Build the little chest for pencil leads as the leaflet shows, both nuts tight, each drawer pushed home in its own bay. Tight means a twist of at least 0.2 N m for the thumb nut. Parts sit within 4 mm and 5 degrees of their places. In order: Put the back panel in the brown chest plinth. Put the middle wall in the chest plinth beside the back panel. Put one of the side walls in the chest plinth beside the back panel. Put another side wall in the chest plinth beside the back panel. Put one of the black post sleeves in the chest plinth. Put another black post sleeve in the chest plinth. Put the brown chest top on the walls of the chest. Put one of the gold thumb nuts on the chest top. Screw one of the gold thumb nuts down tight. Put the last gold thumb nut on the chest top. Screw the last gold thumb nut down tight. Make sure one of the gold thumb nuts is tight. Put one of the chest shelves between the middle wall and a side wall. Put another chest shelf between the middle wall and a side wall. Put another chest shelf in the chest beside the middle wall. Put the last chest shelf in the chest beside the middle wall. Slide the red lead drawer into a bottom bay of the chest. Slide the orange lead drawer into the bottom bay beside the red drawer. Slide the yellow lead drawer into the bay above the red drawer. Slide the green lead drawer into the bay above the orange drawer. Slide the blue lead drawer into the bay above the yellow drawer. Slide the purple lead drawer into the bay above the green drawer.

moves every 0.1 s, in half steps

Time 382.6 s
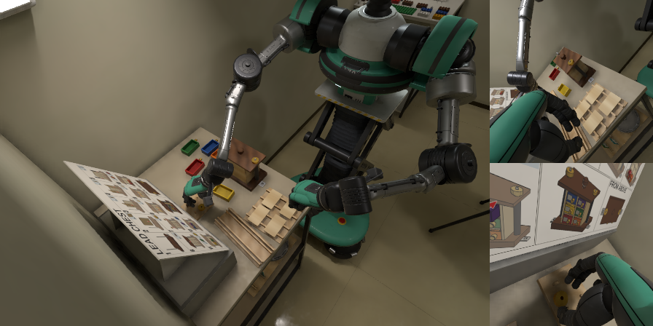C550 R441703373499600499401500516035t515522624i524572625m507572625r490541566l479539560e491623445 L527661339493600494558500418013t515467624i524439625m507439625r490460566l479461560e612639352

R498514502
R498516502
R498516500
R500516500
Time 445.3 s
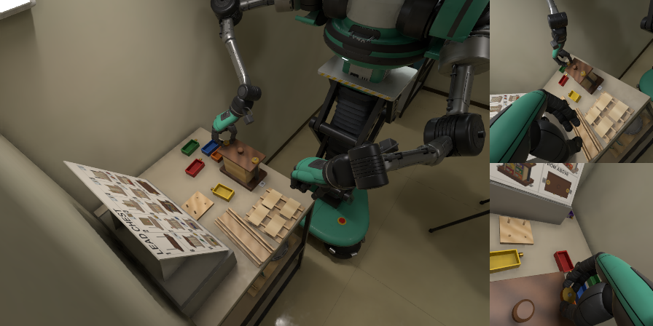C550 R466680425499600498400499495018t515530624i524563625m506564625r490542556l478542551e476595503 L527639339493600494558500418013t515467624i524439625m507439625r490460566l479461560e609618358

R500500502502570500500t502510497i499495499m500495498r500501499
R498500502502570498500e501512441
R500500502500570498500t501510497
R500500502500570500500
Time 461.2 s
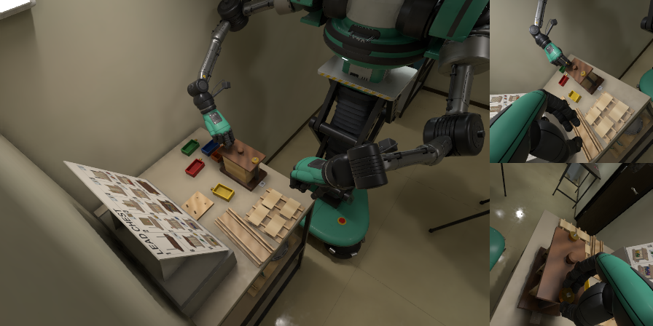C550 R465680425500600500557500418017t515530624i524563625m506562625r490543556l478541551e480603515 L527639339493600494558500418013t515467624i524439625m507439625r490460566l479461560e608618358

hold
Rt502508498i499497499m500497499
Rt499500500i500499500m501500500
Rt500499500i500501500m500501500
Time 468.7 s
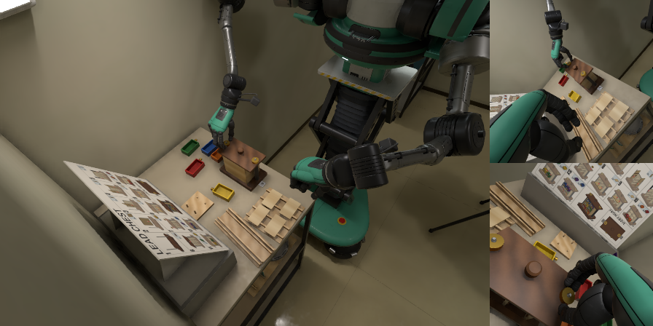C550 R466680425500600499438499421025t515526624i523567625m507565625r490540566l479539560e479588518 L527639339493600494558500418013t515467624i524439625m507439625r490460566l479461560e608618358

Rt500503500i500496500m499500500
Rt500503501
Rt500503500i500496500
Rt500504500i500501500
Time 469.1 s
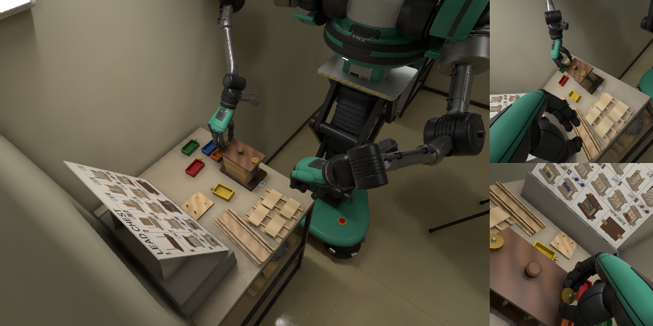C550 R466680425500600499438499421021t515529625i524563625m506566626r490540566l479539560e479588518 L527639339493600494558500418013t515467624i524439625m507439625r490460566l479461560e608618358

Rt500508498i500497499m500495498r500500499
Rt501517494i499492497m500490496r500500497l501500497
Rt502520493i498489497m500489496
Rt502523491i498488496m500488495r500500497
Rt502523491m500488495r500500497l501500497
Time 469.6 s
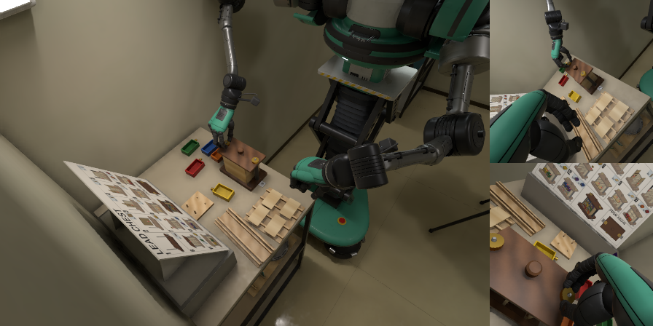C550 R466681426500600499438499421016t515531624i523562625m506564625r490540563l479539557e479588518 L527639339493600494558500418013t515467624i524439625m507439625r490460566l479461560e608618358

hold
Rr500500497
Rr500500497l500500498
R500498500500502500500
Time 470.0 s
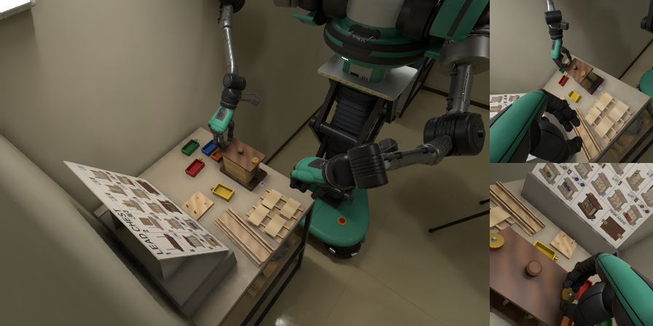C550 R466681426500600499438499421016t516532624i524562625m506564625r491540559l479539554e479588518 L527639339493600494558500418013t515467624i524439625m507439625r490460566l479461560e608618358

R500498500500512500500
R500498500500524500500r500501498l500501499
R500498500500538500500
R500498500500546500500
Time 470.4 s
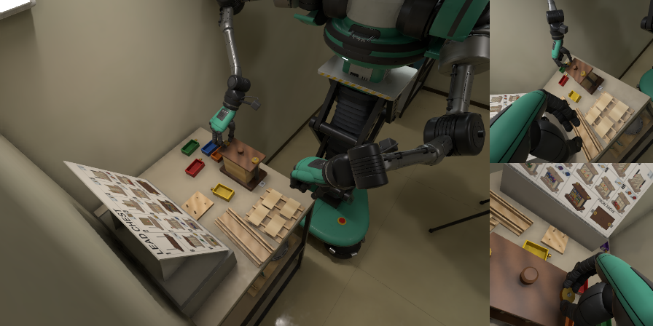C550 R466680426500600499423499437016t515532624i524562625m506564625r491541557l479540552e478589516 L527639339493600494558500418013t515467624i524439625m507439625r490460566l479461560e608618358

R500500500500550500500t503523491i498488496r499501499l500501499
R500500500500550500500
R500500500500550500500t503524491r499501499
R500500500500550500500t503523491r500501499l500501499
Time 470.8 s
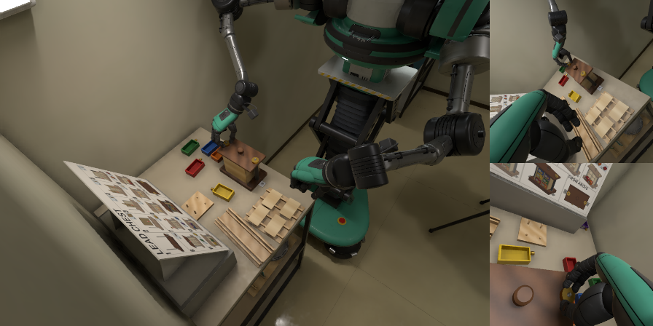C550 R466681425499600498405499470016t515532624i524562625m506564625r490542556l478541551e477592509 L527639339493600494558500418013t515467624i524439625m507439625r490460566l479461560e608618358

R498500500502550500500t503526490i497487496m499487495r500502499
R498500500502550500500t503523491i497488496m499488495
R500498500500550500500t503524491
R500498502500550500500t503526489i498487495m500488495
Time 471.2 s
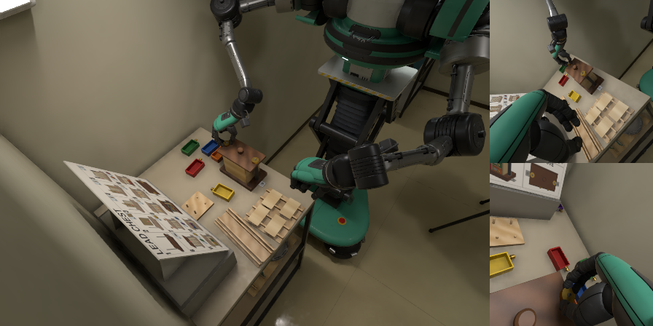C550 R466680425499600498400499507016t516532624i524562625m505563625r490543556l478542551e476595500 L527639339493600494558500418013t515467624i524439625m507439625r490460566l479461560e608618358

R500500502500550500500t502523491i498488496m501490496
R500498502500550498500
R500498502500550498500
R500500502500550500500
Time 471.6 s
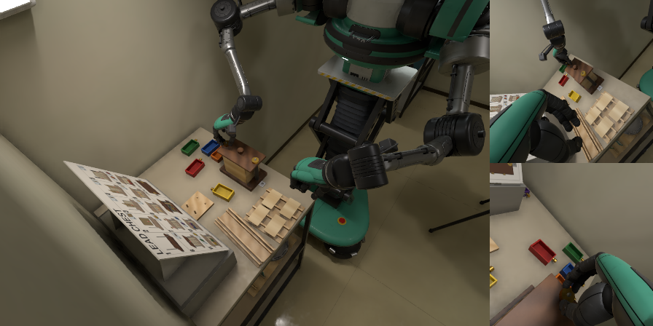C550 R466681425499600498410500544016t516531624i524562625m506563625r490543556l478542551e476598492 L527639339493600494558500418013t515467624i524439625m507439625r490460566l479461560e608618358

R500500502502550500500
R500500502500548500500t502524490i497488495m499489495
R500500502500548500500t503526490i497487495m499488495
R500498502500550498500
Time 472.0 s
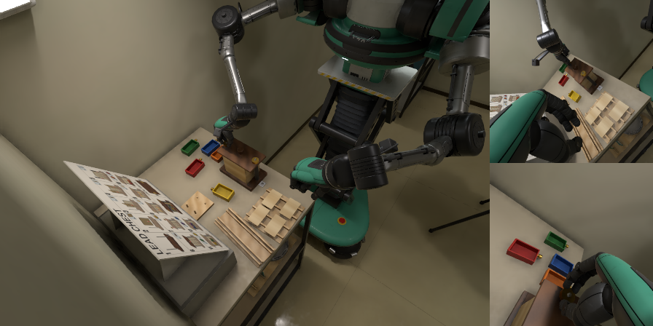C550 R466681425498600499433499574016t516531624i523562625m505563625r490543556l478542551e477601485 L527639339493600494558500418013t515467624i524439625m507439625r490460566l479461560e608618358

R500498502500550498500t503530487i498485494m500487494
R500498504500550500500t504533484i497483493m500485493
R502500502500550500500
R502500502500550500500e506502479
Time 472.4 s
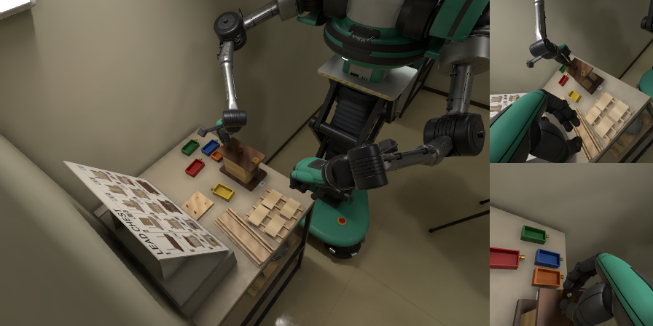C550 R465681425498600500465500594015t516532624i523562625m506563625r490543556l478542551e479604480 L527639339493600494558500418013t515467624i524439625m507439625r490460566l479461560e608618358

R502500502498550498500e503492477
R502500502498550498500
R504498502498550500500e502496486
R504498503500548500500e500492486
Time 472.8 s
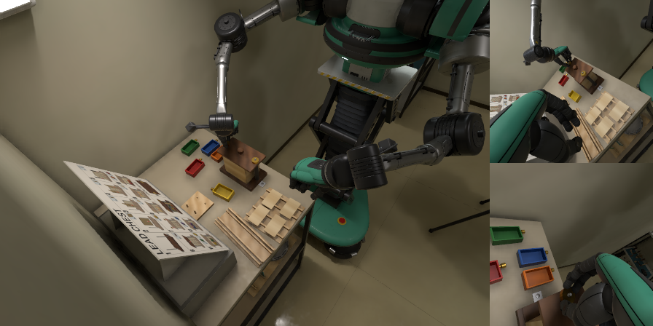C550 R465681425498600500502500600015t515532623i523562625m506563625r490543556l478542551e480603476 L527639339493600494558500418013t515467624i524439625m507439625r490460566l479461560e608618358

R504498502500548498500
R504498502498544498500
R506498501498534500500
R506498501498524500500
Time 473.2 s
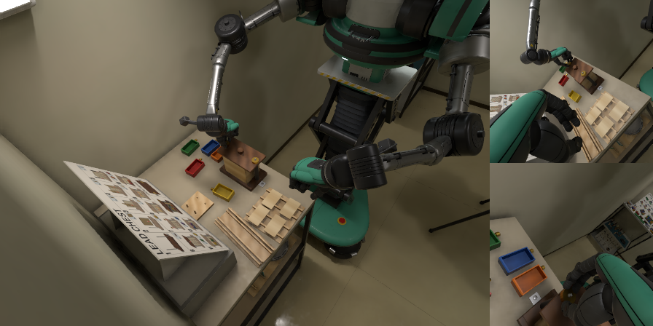C550 R465681425498600500531500595015t512531623i523561624m506563625r490543556l478542551e480603474 L527639339493600494558500418013t515467624i524439625m507439625r490460566l479461560e608618358

hold
Rt509534484
hold
hold
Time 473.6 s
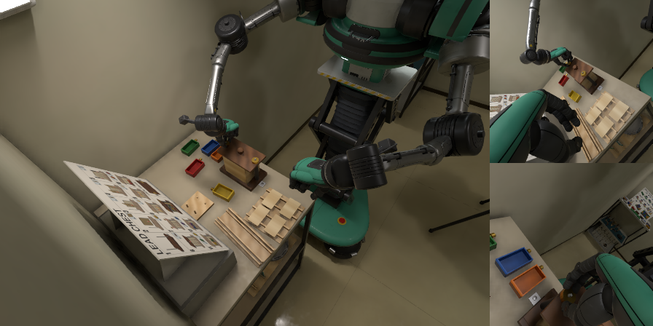C550 R465681425498600500534501594015t512531623i523561624m506563625r490543556l478542551e480604474 L527639339493600494558500418013t515467624i524439625m507439625r490460566l479461560e608618358

hold
Rt510534484
hold
hold
hold
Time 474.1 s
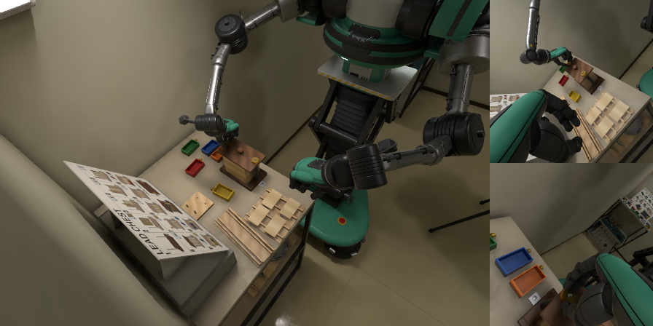C550 R465681425498600500534501594015t513531623i523561624m506563625r490543556l478542551e480604474 L527639339493600494558500418013t515467624i524439625m507439625r490460566l479461560e608618358

hold
Rt511534484
hold
hold
hold
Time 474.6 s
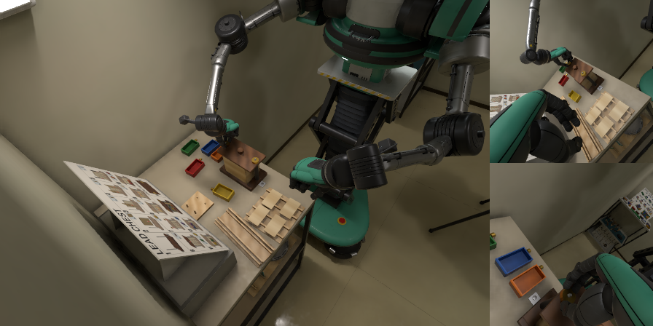C550 R465681425498600500534501594015t514531624i523561624m506563625r490543556l478542551e480604474 L527639339493600494558500418013t515467624i524439625m507439625r490460566l479461560e608618358

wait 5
Rt508528489i498487495m500488495
Rt503511497i499495498m500495498
Rt500499500i500501500m500501500
Rt500499500i499501500
Rt500499500i499502500m500502500
Rt500499500i499502500m500503500
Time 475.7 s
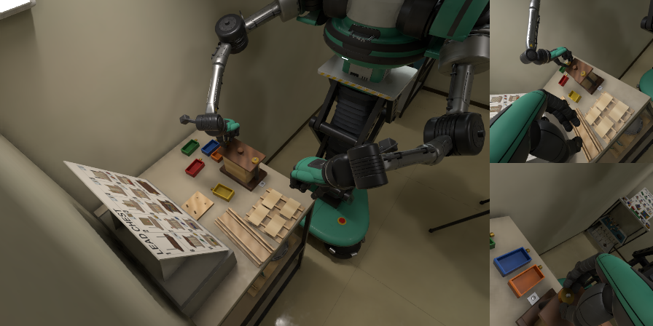C550 R466680425499600500534501594021t514528624i523564625m506564625r490543556l478542551e480604475 L527639339493600494558500418013t515467624i524439625m507439625r490460566l479461560e608618358

Rt500495499i500505500m500506500r500499501l500500501
R500500500500500500500t500489499i500512500m500510500r500498504l500498504
Rt501491500r500499503l500499503
Rt501495501i500506501r500498506l501498505
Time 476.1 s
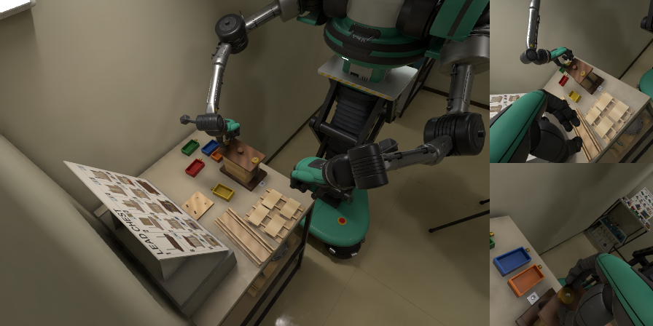C550 R466681425499600500534501594039t514519623i523574625m506573625r490542559l478540554e480604475 L527639339493600494558500418013t515467624i524439625m507439625r490460566l479461560e609618358

Rr500499504l500500503
Rr500500504l500500503
Rr500500502l500500502
Rr500500502
Rr500500502
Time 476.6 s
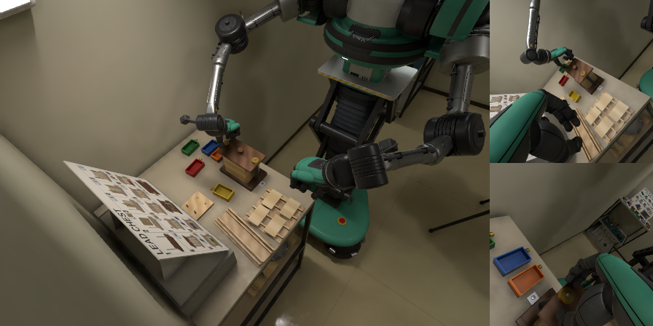C550 R466681425499600500534501594042t515518624i523575626m506575625r490541565l478540558e480604475 L527639339493600494558500418013t515467624i524439625m507439625r490460566l479461560e608618358

Rr500500502l501500501
hold
hold
Rl500499501
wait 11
Rt500501500i500499500
R498500500t500505500i500494500m501496501
R496500500
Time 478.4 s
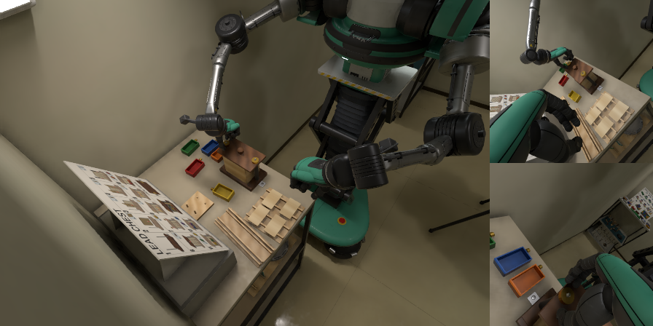C550 R465681425499600500534501594037t515521624i523572626m506573625r490541566l479539560e480604475 L527639339493600494558500418013t515467624i524439625m507439625r490460566l479461560e608618358

Rt500505500i500494500m500496500
Rt500504500i500494500m500494500
Rt500504500i500494500m500494500
Rt500504500i500494500m500495500
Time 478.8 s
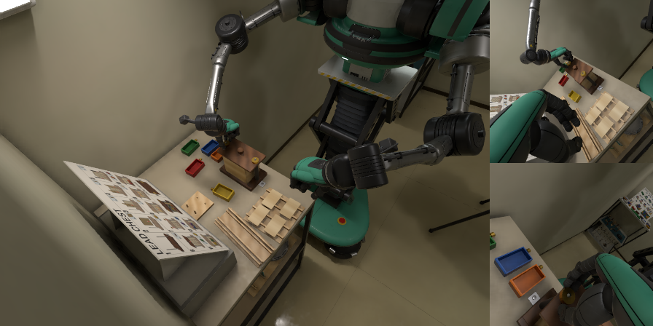C550 R465681425499600500534501594025t515526625i523565626m507566626r490541566l479539560e480604474 L527639339493600494558500418013t515467624i524439625m507439625r490460566l479461560e608618358

Rt500505500i500494500m500494500
R500500500500502500500t500505500i500498500m500494500
R500500500500506500500t500502500i500499499m500494500
R500500500500512500500t501513496i499491497m499494497r500500499l500500499
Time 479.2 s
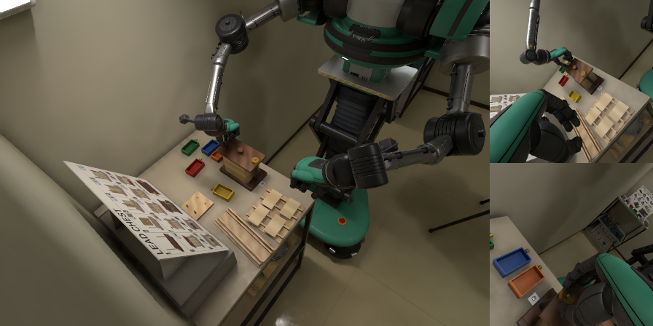C550 R465681425499600500537501593020t515528625i524563626m507563627r490541566l479539560e480604474 L527639339493600494558500418013t515467624i524439625m507439625r490460566l479461560e608618358

R500500500500522500500t503526490i498484494m499488493r500500497l501500497
R498500500500528500500t503527490i498484495
R498498500500530500500t504527490i497484495m500488494r500500497l501501497
R500498500498532500500t506528489m500487494r500500497l501500497
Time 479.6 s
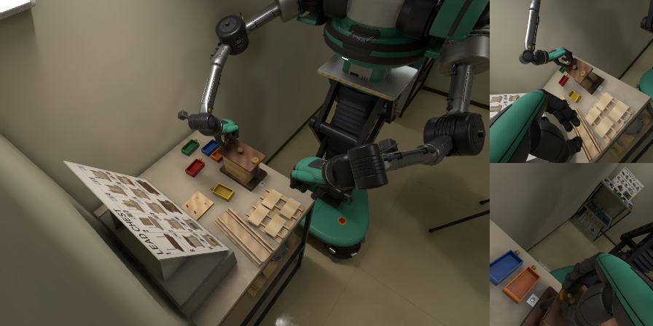C550 R465681425499600500555501583016t511530624i524561626m507563625r490541563l479539556e480605475 L527639339493600494558500418013t515467624i524439625m507439625r490460566l479461560e608618358

R500498500498532500500t508531487i496482493m499484493
R500498498500530498500t510534485i496481492m498483492r500500497l500500498
R500498498500530498500t512536484i496480492m498481491l500500498
R502498498498528500500i496481492r500501497
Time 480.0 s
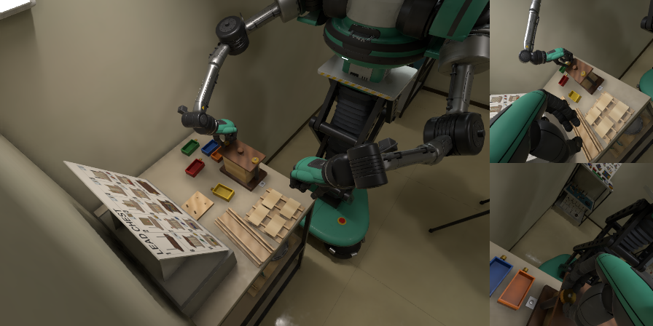C550 R465681426499600500573500569015t509531624i524559625m505563625r490540559l479539553e480606476 L527639339493600494558500418013t515467624i524439625m507439625r490460566l479461560e608618358

R504498498498524500500t514536483l500501498
R503498496498516500500
R503498494500508500500t507535483m500480490r499501498
hold
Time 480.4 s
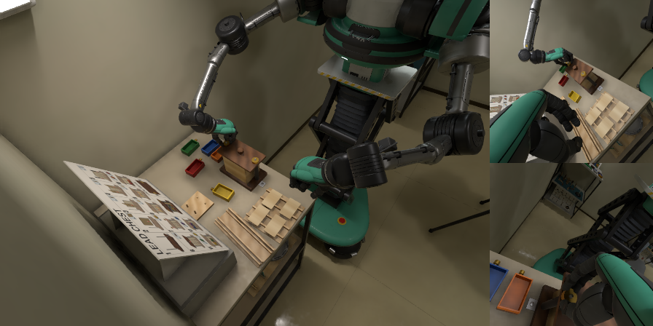C550 R465681426499600501579500561014t516532624i523558625m503563625r490542557l479540552e480606477 L527638339493600494558499418013t515467624i524439625m507439625r490460566l479461560e608618358

Rt506534484l500501499
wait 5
Rt504534484r500501499l500501500
hold
hold
hold
hold
Rt504534484m503479489
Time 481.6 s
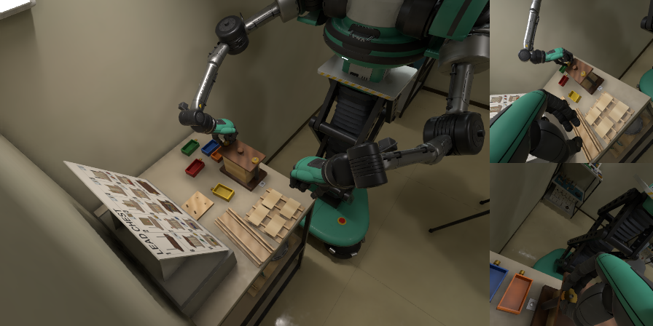C550 R464681426499600501579500561014t515532624i523558625m502563625r490543556l478542551e480606477 L527638339493600494558499418013t515467624i524439625m507439625r490460566l479461560e608618358

hold
hold
Rm497480490
R503498494498500500500
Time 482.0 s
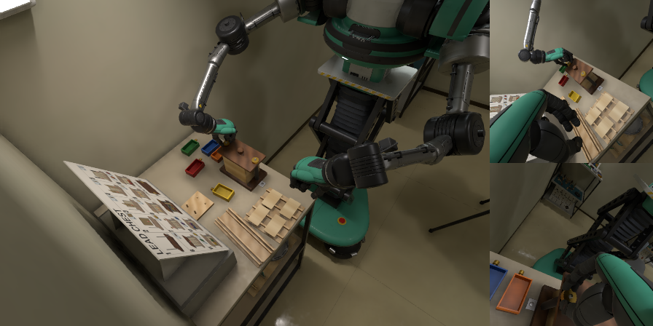C550 R465681426499600501579500561014t516532624i523558625m507563625r490543556l478542551e480606477 L527638339493600494558499418013t515467624i524439625m507439625r490460566l479461560e608618358

hold
hold
R505498491498504500500
R505498491498510500500
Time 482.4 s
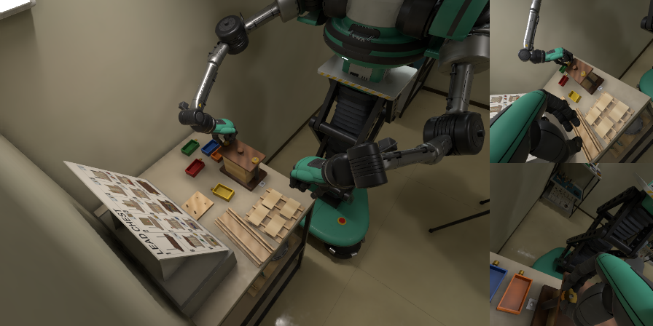C550 R464681426499600500581501559014t515532624i523558625m506564626r490543556l478542551e480606478 L527638339493600494558499418013t515467624i524439625m507439625r490460566l479461560e608618358

R505498491498518500500
R505498491498526500500
R505498491498528498500i498483493m499478489
R505498491498530498500
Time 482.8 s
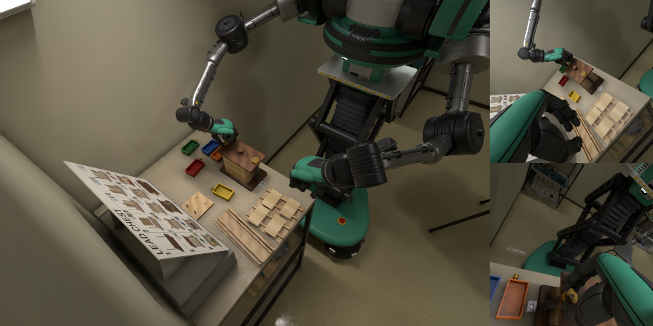C550 R464681426499600500590500543013t513532624i525557625m502563625r490543556l478542551e480606480 L527638339493600494558499418013t515467624i524439625m507439625r490460566l479461560e608618358

R507498489498530500500
R505498493500528500500
R505498495498522500500
R505498493498518500500t508533484i494483492m506480489
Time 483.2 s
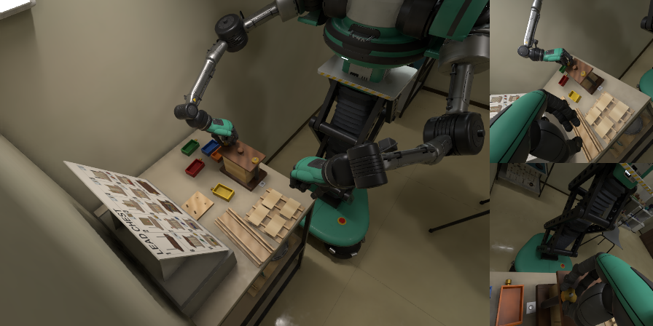C550 R465681426499600500597501526011t511532623i526556625m499561624r490543556l478542551e479607483 L527638339493600494558499418013t515467624i524439625m507439625r490460566l479461560e608618358

hold
R505498493498504500500
hold
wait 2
Rt510534484i494483492m506479488
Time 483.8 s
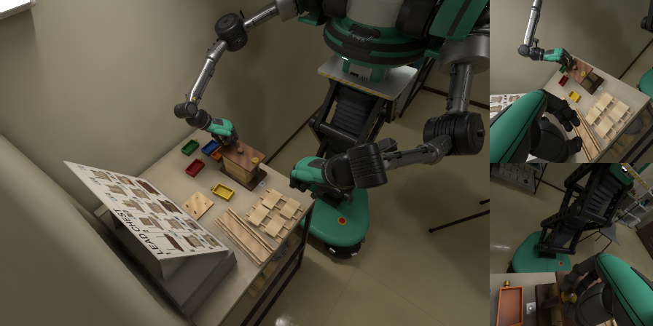C550 R465681426499600500597501523011t511532623i526556625m499561624r490543556l478542551e479607485 L527639339493600494558499418013t515467624i524439625m507439625r490460566l479461560e608618358

hold
hold
Rt510534484i494482491m503479489
R503498494
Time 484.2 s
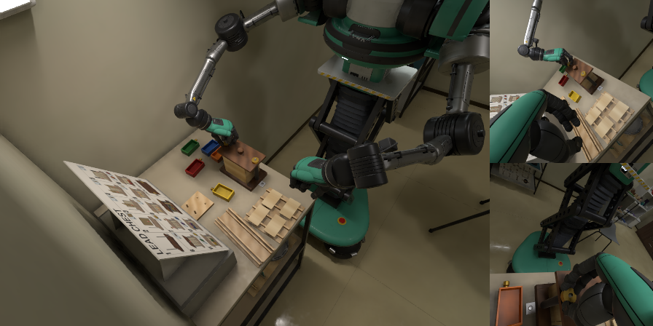C550 R465681426499600500597501523013t512532624i524558625m503562625r490543556l478542551e479607485 L527639339493600494558499418013t515467624i524439625m507439625r490460566l479461560e608618358

Rm502480490
Rt511536483i499482492m500481490
Rt512537483i501484494m499480490
Rt513537483m497481491
